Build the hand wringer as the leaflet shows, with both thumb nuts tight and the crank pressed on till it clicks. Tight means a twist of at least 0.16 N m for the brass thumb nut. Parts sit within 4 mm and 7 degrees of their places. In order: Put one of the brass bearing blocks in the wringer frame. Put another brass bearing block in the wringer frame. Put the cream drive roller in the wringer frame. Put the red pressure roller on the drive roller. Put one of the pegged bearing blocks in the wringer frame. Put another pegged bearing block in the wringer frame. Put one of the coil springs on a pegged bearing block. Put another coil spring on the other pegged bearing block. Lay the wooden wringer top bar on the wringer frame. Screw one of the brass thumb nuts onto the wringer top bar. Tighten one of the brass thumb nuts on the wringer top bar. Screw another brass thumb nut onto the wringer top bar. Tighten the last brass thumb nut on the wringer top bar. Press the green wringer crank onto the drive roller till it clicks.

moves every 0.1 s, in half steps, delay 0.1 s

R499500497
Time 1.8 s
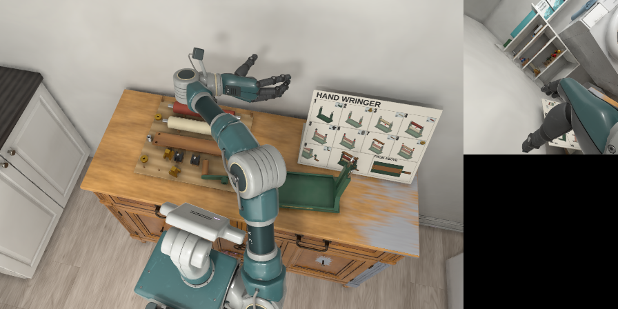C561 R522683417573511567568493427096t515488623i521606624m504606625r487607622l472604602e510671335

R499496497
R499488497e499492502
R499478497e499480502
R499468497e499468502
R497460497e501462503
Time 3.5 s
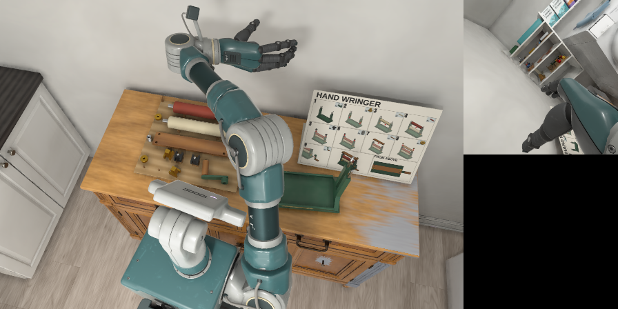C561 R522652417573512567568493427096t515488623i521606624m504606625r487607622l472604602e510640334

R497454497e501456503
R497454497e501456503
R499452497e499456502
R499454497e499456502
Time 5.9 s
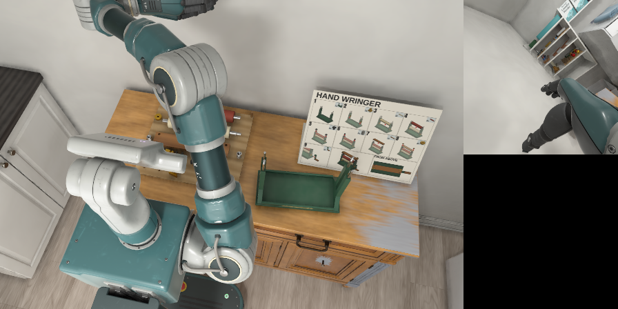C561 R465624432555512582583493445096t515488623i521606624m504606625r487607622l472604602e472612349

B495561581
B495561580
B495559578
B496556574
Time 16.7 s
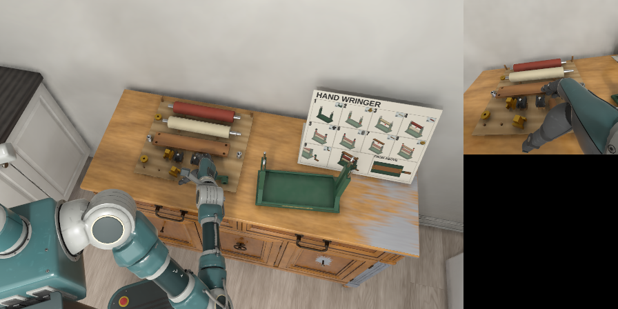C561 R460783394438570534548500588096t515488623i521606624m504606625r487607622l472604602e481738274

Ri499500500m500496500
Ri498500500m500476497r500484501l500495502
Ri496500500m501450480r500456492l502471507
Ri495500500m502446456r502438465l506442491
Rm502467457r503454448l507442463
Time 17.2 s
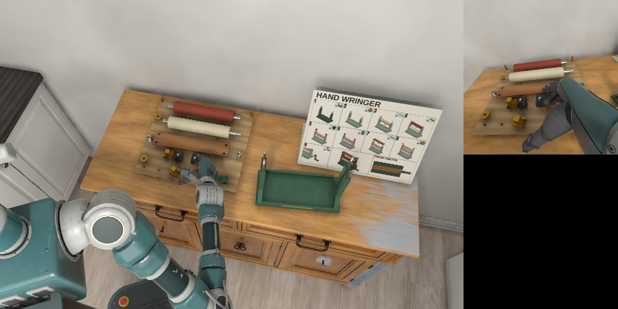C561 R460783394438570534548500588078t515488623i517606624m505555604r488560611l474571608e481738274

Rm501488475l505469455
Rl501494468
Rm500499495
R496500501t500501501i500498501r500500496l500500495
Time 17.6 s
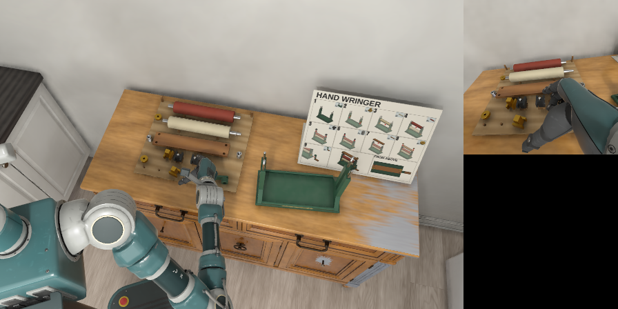C561 R460783394438570534548500588071t515488623i515604624m506543578r490540570l479539562e481738274

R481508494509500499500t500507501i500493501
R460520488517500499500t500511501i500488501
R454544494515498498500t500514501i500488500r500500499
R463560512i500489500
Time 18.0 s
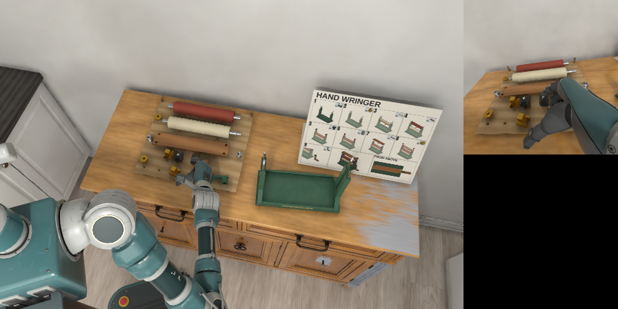C561 R454787393438568539548493587054t515498626i515591626m506544574r490540567l479539559e477740272

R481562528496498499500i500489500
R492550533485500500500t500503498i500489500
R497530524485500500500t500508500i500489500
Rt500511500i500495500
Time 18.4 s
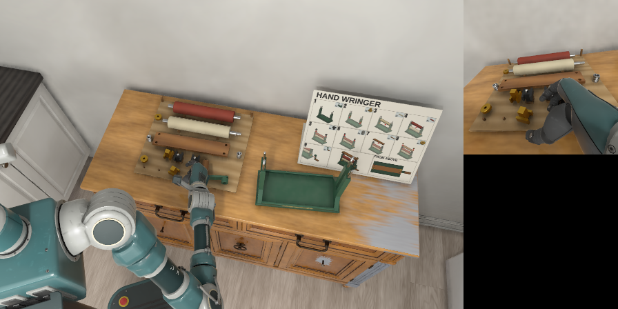C561 R451797399438570535547498588039t515507624i515577626m506544574r490540567l479539559e475746279

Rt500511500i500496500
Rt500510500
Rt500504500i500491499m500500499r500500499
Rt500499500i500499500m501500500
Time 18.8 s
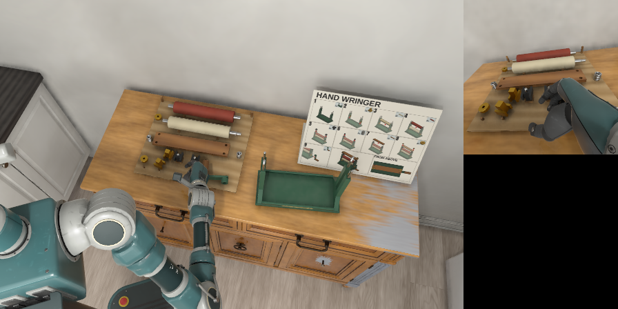C561 R452798399438570534547499588024t515519625i515572625m506544574r490540566l479539559e474746280

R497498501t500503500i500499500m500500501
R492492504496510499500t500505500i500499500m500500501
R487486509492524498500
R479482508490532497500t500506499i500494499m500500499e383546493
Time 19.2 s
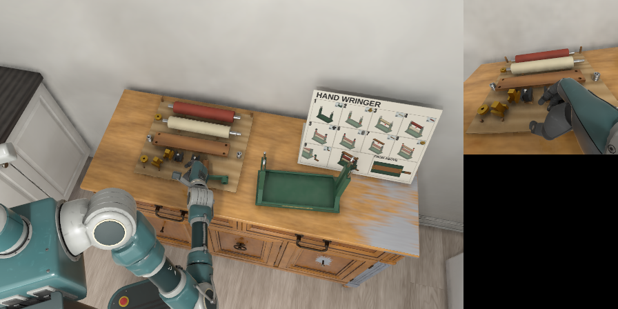C561 R451797399441572537553501585020t515522625i516570625m506543575r490540566l479539559e465750278

R474482511491534495500t501512497i501487497m500500497r500501498l500501498e389536501
R467486511493536496500t500502500i500499500m499500500r500501500l501500500e389530508
R456490514494536498500t499497501i499505501m500500501r500500501e379526513
R438502518502524501500l500500501e410516512
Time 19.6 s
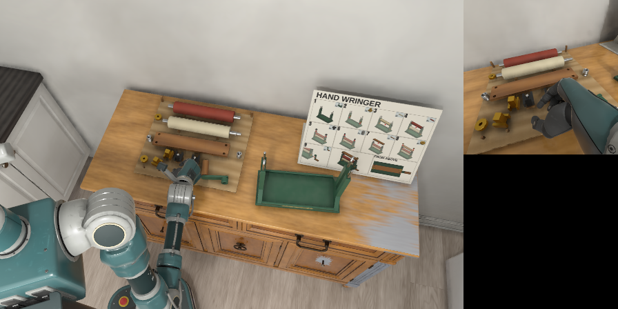C561 R445794402452575546572504569013t515527624i516566625m506543574r490540566l479539559e442757279

R427514526510508501500e459508512
R437530527514494502500e511504512
R457534524513488504500e543504517
R473532521508490502500e538506520
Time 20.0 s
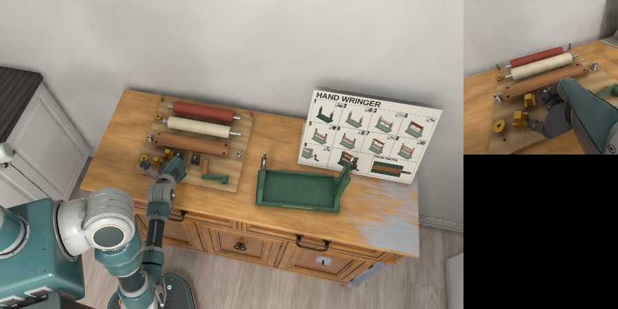C561 R433798407450570551572500569017t515524625i515569625m506544574r490540566l478539559e440758282

R478528518504494501500e519506520
R484516512e505504516
hold
R498500499
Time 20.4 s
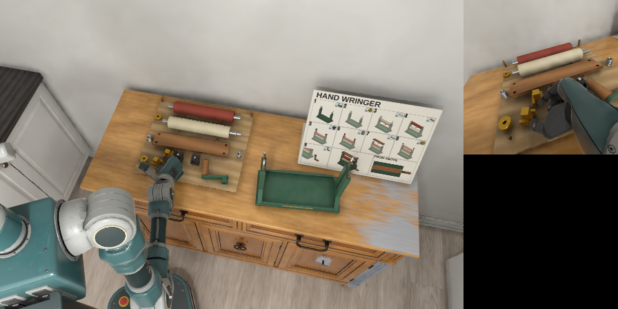C561 R430802410449569551570499571017t515524625i515569625m506544574r490540566l478539559e442759285

hold
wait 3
R499500497
R499500496
hold
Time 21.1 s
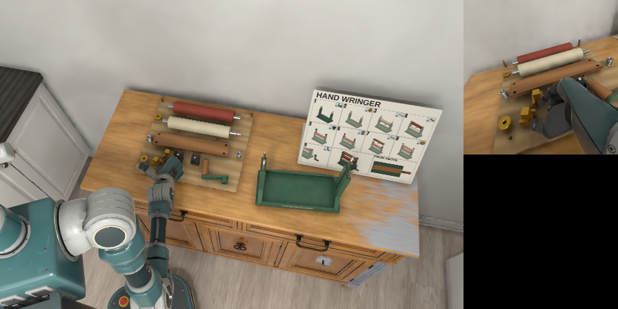C561 R430802410449569551570499571017t515524625i515569625m506544574r490540566l478539559e442759285

hold
hold
R510482488e528494490
R521468479499498497500e560486483
R518466483494488494500e599480499
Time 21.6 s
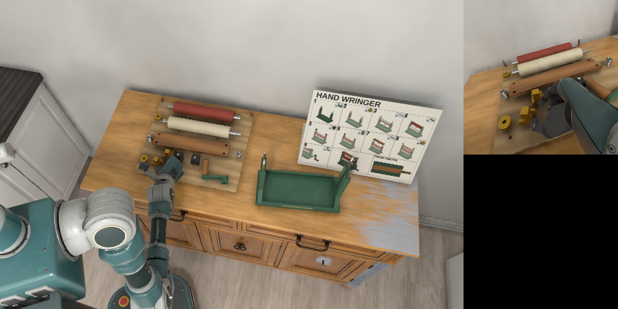C561 R431800409449569551570499571017t515524625i515569625m506544574r490540566l478539559e447757283

R503476497486476490500e612482530
R492486512485466487500
R486492519486462485500
R483494520487462488500
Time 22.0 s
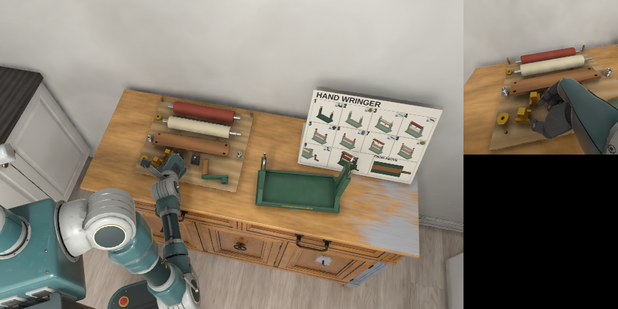C561 R432796408447576536557501582017t515524625i515569625m506544574r490540566l478539559e468754291

R483494520491462489500
R486496519495460490500
R486500517499460491500
R483508514500464494500
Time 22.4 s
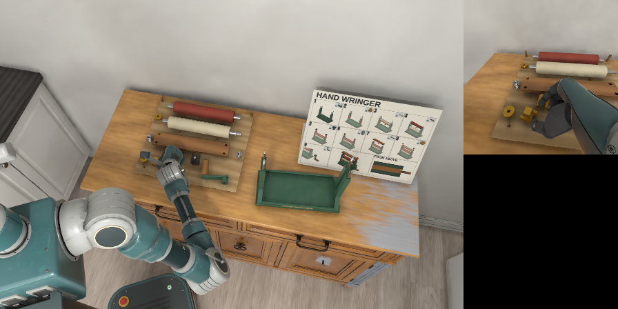C561 R429796412446582517533502594017t515524625i515569625m506544574r490540566l478539559e485747306

R480518511503470497500
R477526506503480499500
R477530501
R482520499
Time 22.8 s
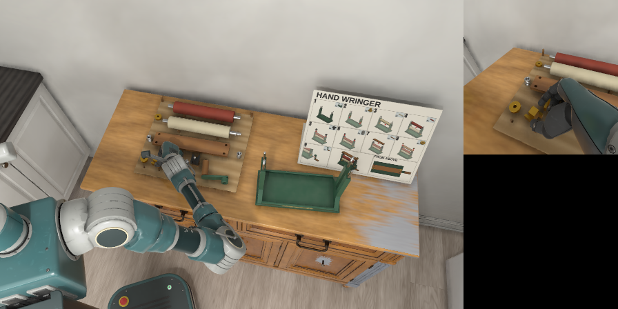C561 R426800413446584509516500599017t515524625i515569625m506544574r490540566l478539559e488744314

hold
hold
R501500498
hold
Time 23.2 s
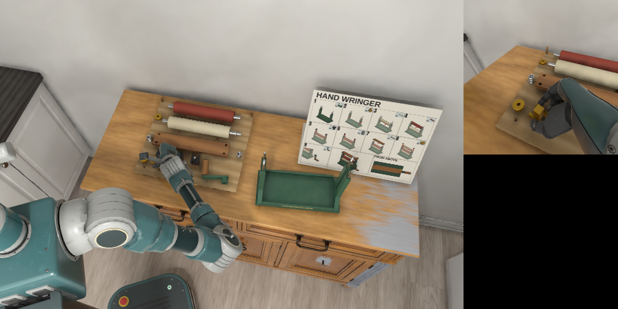C561 R424802414446584509516500599017t515524625i515569625m506544574r490540566l478539559e487745314

Rt500507500i500495500
hold
Rt500506500i500495500
Rt500505500i500495500
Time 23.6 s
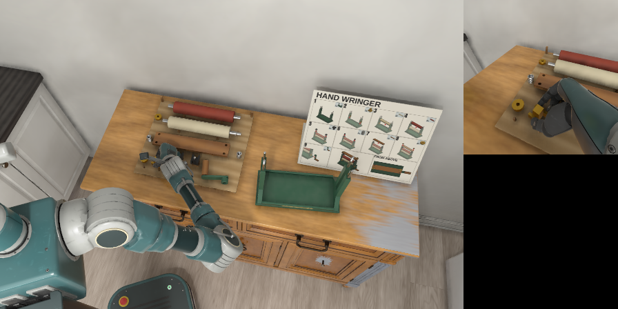C561 R424802414446584509516500599010t515530625i515565625m506543574r490540566l479539559e487745314

Rt500505500i500499500
Rt500505500i500501500
Rt501503499i501495499
Rt501506498i502490498m500500498r500500498l500500499
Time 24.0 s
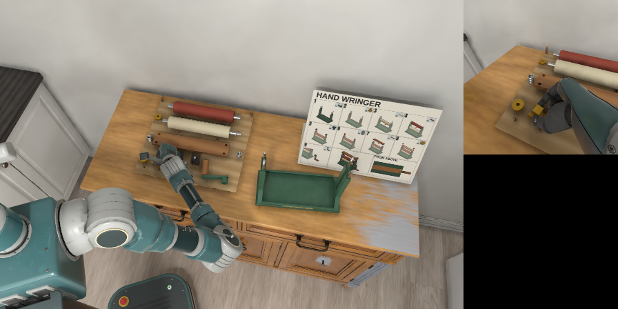C561 R424802414446584509516500599006t515533625i515565626m506544574r490540566l479539559e487745314

Rt501508497i502487497m500500497r500500497l501500497
Rt501510497i501489497m500500497
Rt501511497i501489497m500500497r500500497l501501497
Rm500500497r500500497
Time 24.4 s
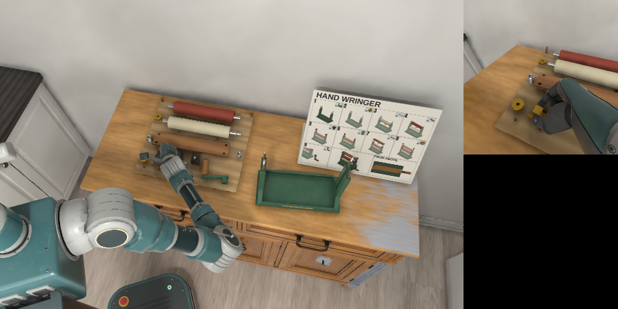C561 R424802414446584509516500599004t515533625i516562625m507544571r490540563l479539557e487745314

Rt501512497m500500497r500500497l500500498
Rm500500497r500500497l500500498
R499496497500502500500t502512496i502489496m500500497l500500498
R501484496501504498500i502488496m500500497r500501497l500501498
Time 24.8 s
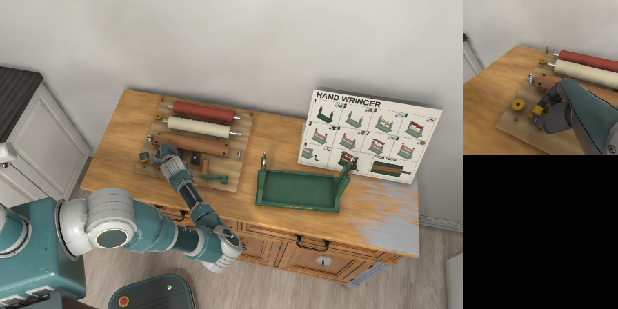C561 R424802414446584509516500599004t515534625i515562626m507544567r491540560l479540554e487745314

R505470491499506497500t502512496m500500497l500501498
R518468474497516497500
R534476456497526497500m500501498r499501499l500501499
R543496442500532500500
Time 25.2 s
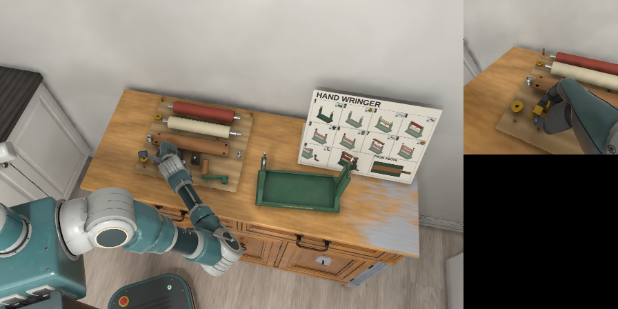C561 R427797411448585511524502597004t514534624i516562626m507544564r491541557l479541552e486746306

R540510445504530501500
R524526463504522501500r500501499e467508437
R509528486504512501500e477506472
R501520498e490504493
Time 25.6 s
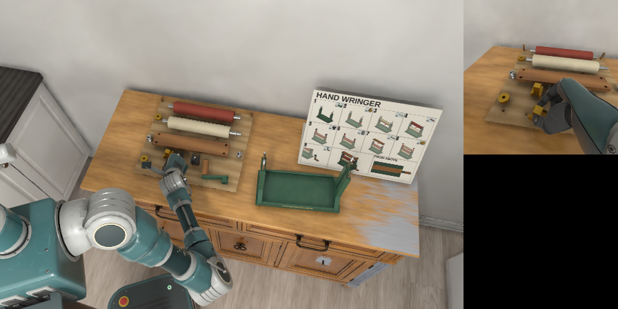C561 R434800402450584522541500591004t514534624i516562626m507545563r490542556l478542551e479748292

hold
R498500499
hold
hold
Rt502506498i501494498
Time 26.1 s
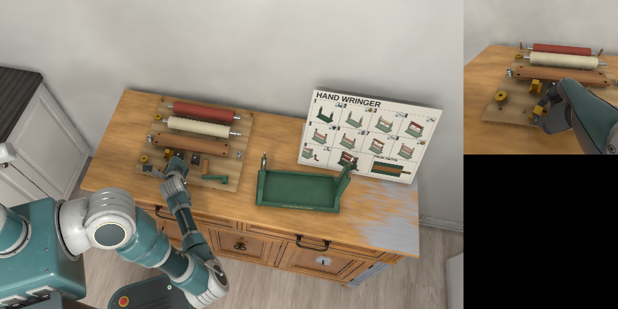C561 R434802402450584523541500591004t514534624i516562626m507545563r490542556l478542551e478748292

Rt501500500i500499500
Rt500499500i500501500
Rt500499500i500502500
Rt500498500i500502500
Rt500497500i500503500
Rt500491500i499507500m500498503r500500503l500498502
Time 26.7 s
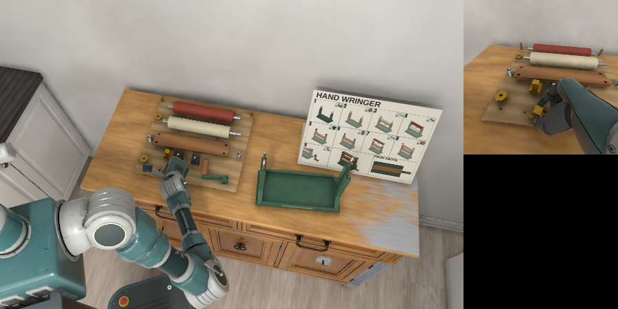C561 R434802402450584523541500591009t514531624i516564626m507545563r490542556l478542551e478748292

Rt500490500i499508500m500499506r500499504l501498503
Rm500498507r500497505l501498506
Rt501496500m499500506r500499505
Rm499500505r500500504
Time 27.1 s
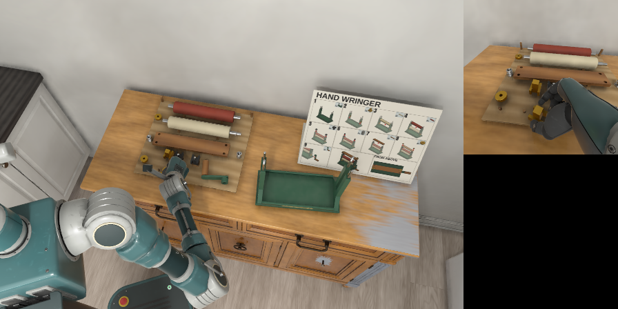C561 R434802402450584523541500591021t514521624i515573626m507543570r490540561l479539556e478748292

Rm500500502r500501503l500500502
R499502497503504505500m500501502r500500502l500500502
R501502496508512515500r500500502
R504506493512518523500
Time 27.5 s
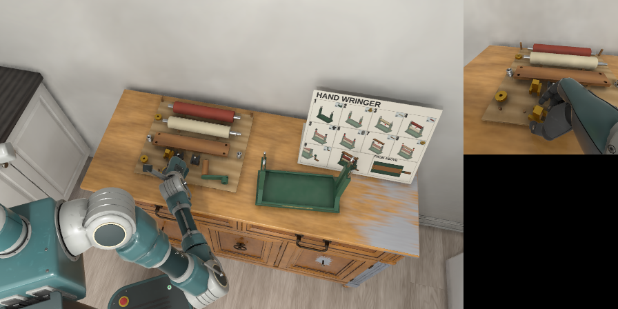C561 R434802402449582524543500590023t515520625i515573626m506543573r490540565l479539559e477749290

R507508492515520526500
R507516492512518521500
R507524492507510513500
R506524495
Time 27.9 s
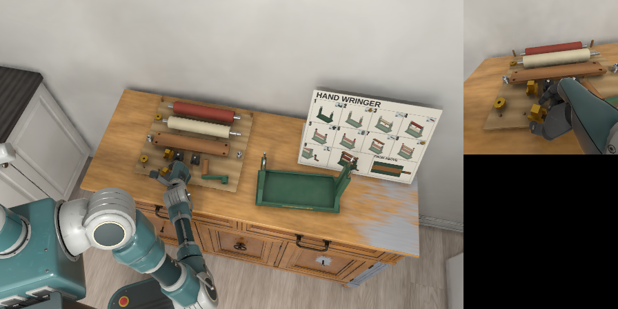C561 R435804401441571538554500584023t515520625i515573626m506544574r490540566l479539559e470750284

hold
hold
R498500499
hold
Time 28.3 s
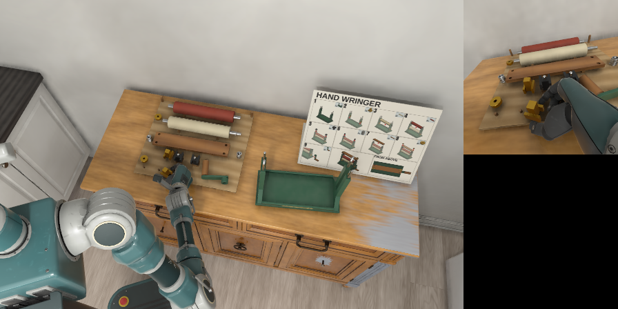C561 R436806401440570538554500584023t515520625i515573626m506544574r490540566l479539559e470750284

Rt500503500i500495500
Rt500506500i500493500
Ri500493500
Rt500505500i501493500
Rt500505500i500498499
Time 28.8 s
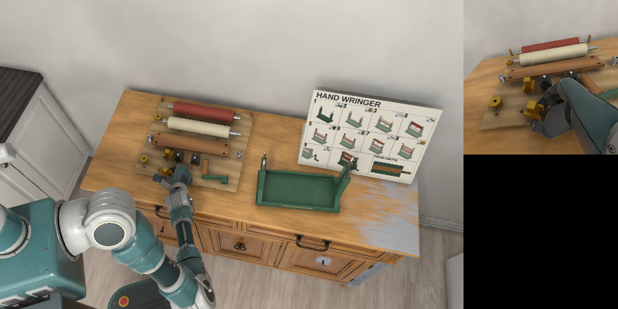C561 R436806401440570538554500584015t515525625i515567626m506544574r490540566l479539559e470750284

Rt500506499i501491498
Rt501517495i502480494m500500498r500500498l500500498
Rt503528489i505470488m500500497r500500497
Rt503531488i506469487m500500497l501500497
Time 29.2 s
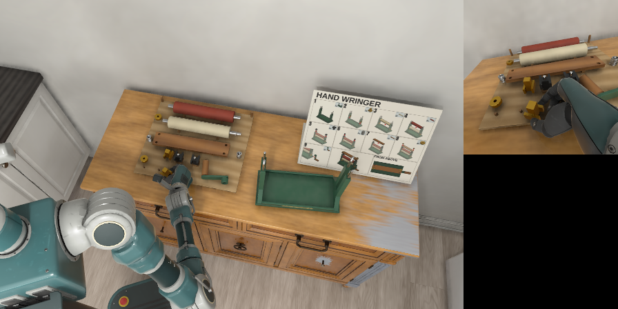C561 R436806401440570538554500584013t515527624i515565626m506544572r490541564l479539558e470750284

Rt503532488i506468487m500500497r500500497
Ri506468486m500500497r500500497l501501498
Rm500500497l500500498
R498498499m500500497r500500497l500500498
R498494499
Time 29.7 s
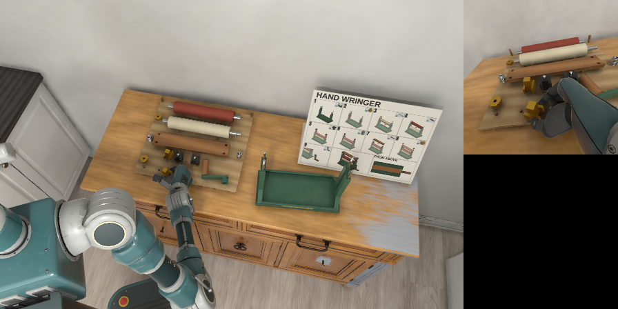C561 R436806401440570538554500584012t515527624i515565626m506544568r490540560l479540555e470750284

R498484499500502500500m500500497r500501497l500501498
R498468499500504500500
R507448498497510501500m500500497l500501498
R521426494494522505500m500501498r499501498
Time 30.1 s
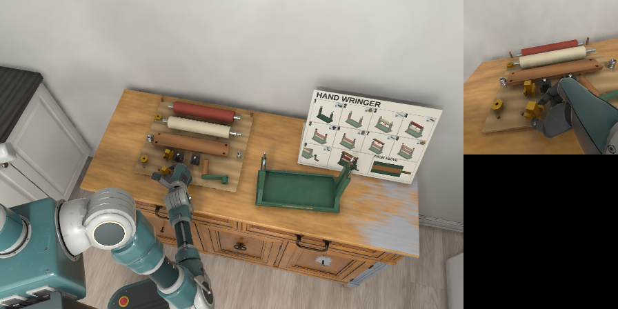C561 R437801401441571539557501582012t515527624i515565626m506544564r490541557l479541552e469750282

R538412493491532508500e471500470
R550404493489538509500e493494481
R563404492489538507500t505532487r500501499l500501499e509492492
R571406493490538505500e509494499
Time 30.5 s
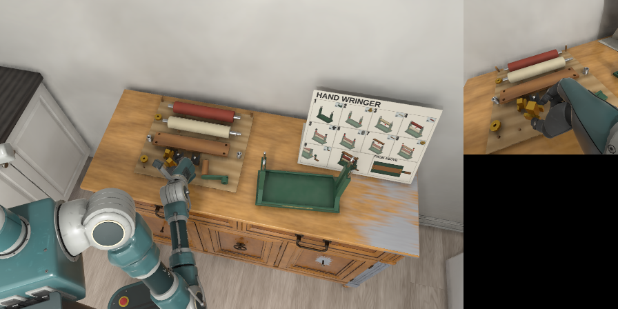C561 R447783400448571548574510566013t515527624i515565626m506545563r490542556l478541551e466749277

R576412492490536505500
R580414493491534503500
R584418492491532503500e509508524
R588422492491530501500e518506531
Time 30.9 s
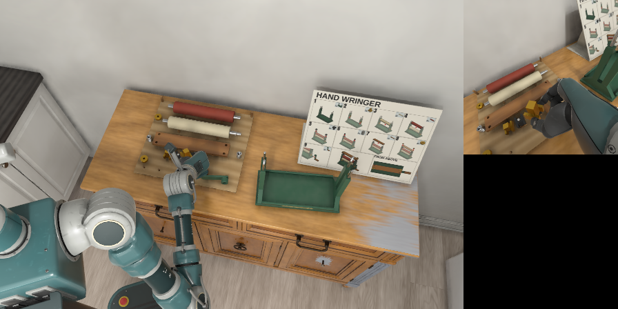C561 R463766398458573554587516546012t516527624i515565626m506545563r490543555l478542551e468750280

R591428490493530502500e530500532
R595432492494528500500
R599438491494526498500
R602442489494524498500
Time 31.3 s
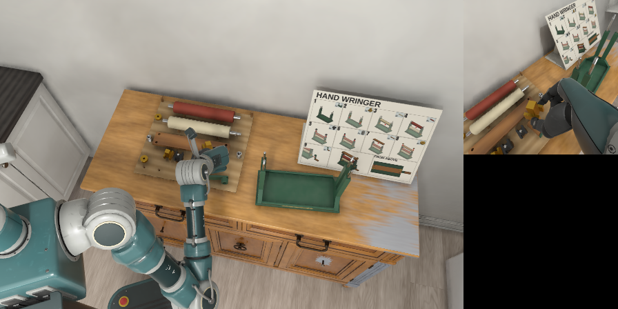C561 R483753396468575558594519528012t516527624i515565626m506545563r490543555l478542551e474749286

R602448488494524498500e546482527
R604452488495522496500e545478522
R607458487497520495500e542478519
R609462486497520495500e537478516
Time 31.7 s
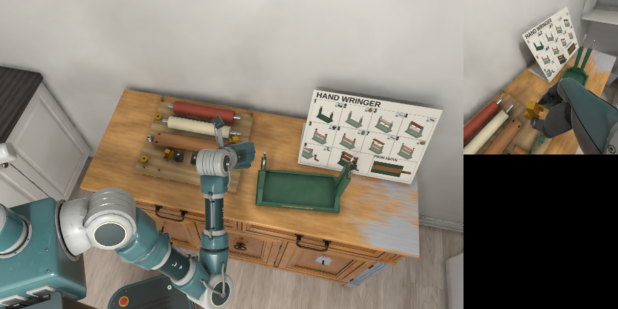C561 R505743394478577560598518513012t516527624i515565626m506545563r490543555l478542551e483745290

R610466484499518496500e534478513
R610470484500516494500e531478509
R610476482500516494500e527480508
R610478482502514492500e525480508
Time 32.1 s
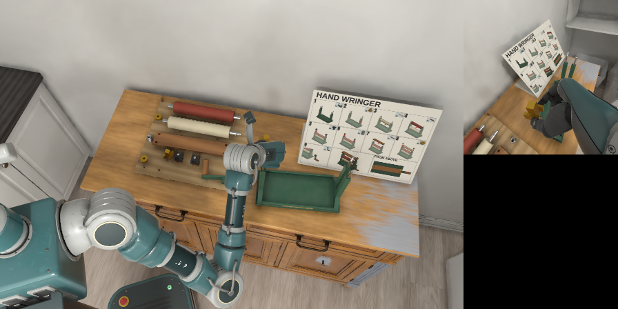C561 R528738391487578561599515501012t516527624i515565626m506545563r490543555l478542551e489741292

R610482482502512492500e521482506
R611488480502512492500e521484506
R613490478505510491500e519484508
R612494476505510491500e519484508
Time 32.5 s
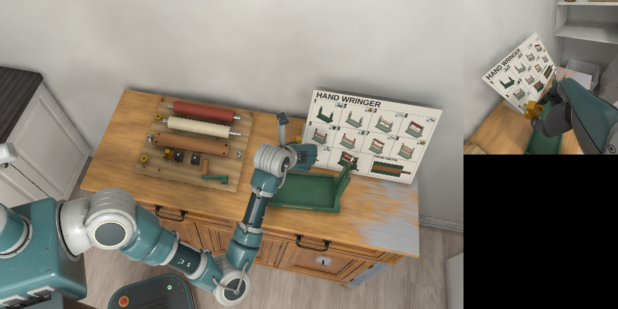C561 R551735387495577563599511494012t516527624i515565626m506545563r490543555l478542551e493737293

R612498476507508490500e519484508
R612502476507506490500e518484510
R609506473509504490500e517484512
R605508472510504488500e517484514
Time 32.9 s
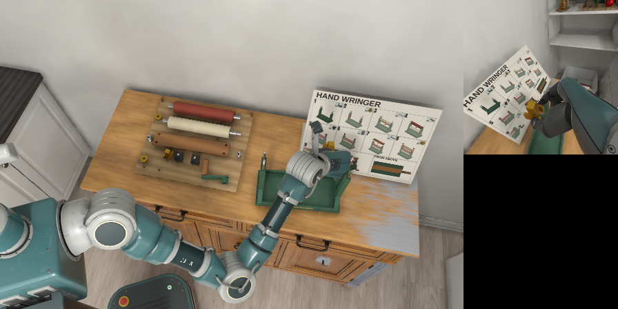C561 R574736382502574567599506491012t516527624i515565626m506545563r490543555l478542551e497734295

R587518475509504490500
R562526482507502492500
R535524490
R512514495
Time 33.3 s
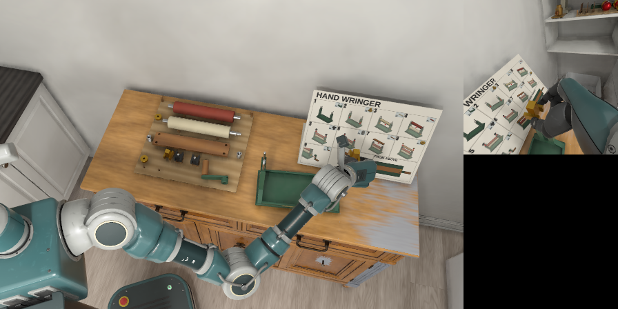C561 R589740378506571570599501490012t516527624i515565626m506545563r490543555l478542551e498733296

hold
R496498501501502498500
R496498501
hold
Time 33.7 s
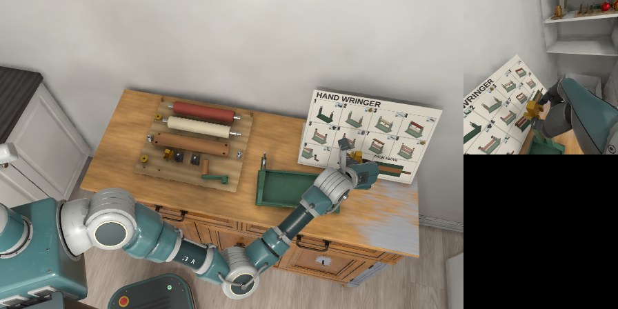C561 R589741378508570571599500489012t516527624i515565626m506545563r490543555l478542551e498733297

R496502501
R494514498503500499500
R493532496505500497500
R493554496504500499500
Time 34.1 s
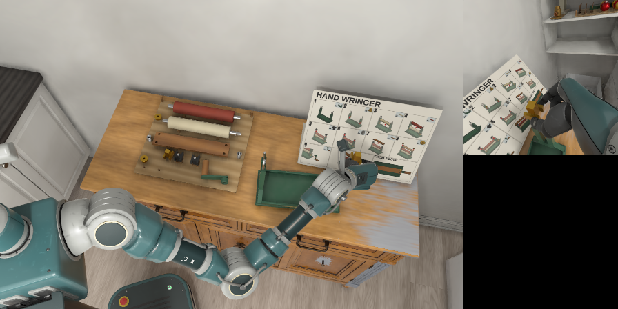C561 R589744378508569571599500489012t516527624i515565626m506545563r490543555l478542551e496735296

R496564499
R498564499
R497550501
R496528501
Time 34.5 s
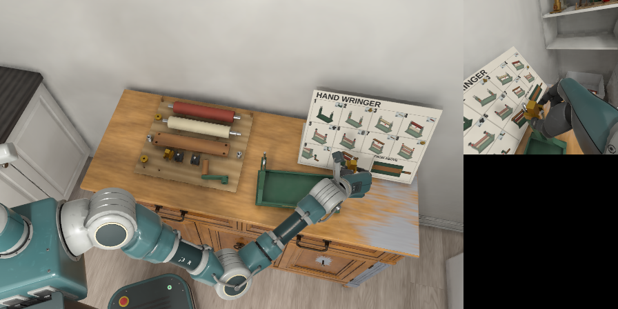C561 R589756377508569572599500489012t516527624i515565626m506545563r490543555l478542551e493739297

hold
hold
hold
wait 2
R497496501
